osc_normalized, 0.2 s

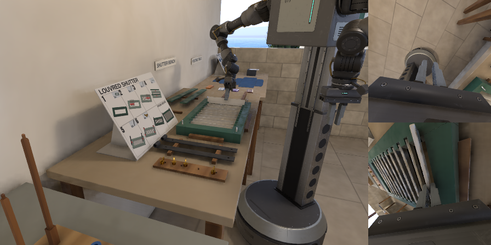R 281 -302 68, 41 40 -82, -58 -58 -57, 7. L 302 379 159, 0 0 -100, 84 -54 0, 15. Base. Camera 1086 835 446, -38 -85 -37, -91 41 0

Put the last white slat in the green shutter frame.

[0.008, 0.002, -0.019, -0.004, 0.003, 0.002, 0.60, 0.000, 0.000, 0.000, 0.000, 0.000, 0.000, 0.73, 0.000, 0.000, 0.000]
